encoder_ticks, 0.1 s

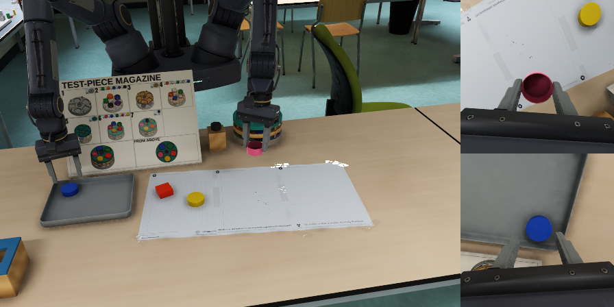R joints 19 52 -11 91 -19 30 -19, 472 -379 61, 0 0 -100, 16 -99 0, 58. L joints -2 54 -3 86 -19 32 -26, 570 161 132, 15 -12 -98, -65 -76 -1, 48. Torso joints 580. Base. Camera 1516 -111 722, -83 17 -53, 22 97 -3
2262,2645,1921,3078,1837,2388,1837,58,2026,2662,2011,3031,1827,2412,1751,48,580,0,0,2048

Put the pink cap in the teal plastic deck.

2262,2645,1921,3078,1837,2388,1838,58,2061,2606,2041,3127,1799,2394,1665,44,580,0,0,2048
